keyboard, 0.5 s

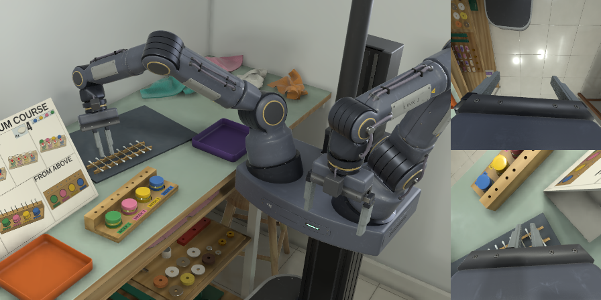R -302 899 1441, 25 89 -38, -92 10 -38, 17. L 259 713 932, 0 100 0, 79 0 -61, 110. Base. Camera 977, 3 52 85, 100 -5 0

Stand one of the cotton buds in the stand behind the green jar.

R> a47 f1 w27 k9 q18 l1
